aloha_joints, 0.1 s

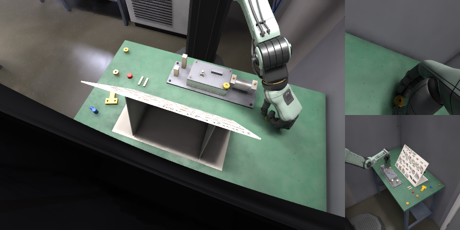R joints -28 32 49 25 -50 -43, 635 395 844, 1 2 -100, 50 87 2, 31, tips 20 31 148, 31 81 150, 8 81 150, -13 48 80. Torso joints 771. Base. Camera 978 136 1405, -37 -14 -92, -33 94 -1
[-0.493, 0.557, 0.860, 0.443, -0.878, -0.746, 0.27, 0.020, 0.031, 0.148, 0.031, 0.081, 0.150, 0.008, 0.081, 0.150, -0.013, 0.048, 0.080, 0.771, 0.000, 0.000, 0.000]

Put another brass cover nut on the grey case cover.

[-0.493, 0.557, 0.851, 0.447, -0.870, -0.752, 0.27, 0.020, 0.031, 0.148, 0.031, 0.081, 0.150, 0.007, 0.080, 0.150, -0.013, 0.048, 0.079, 0.771, 0.000, 0.000, 0.000]
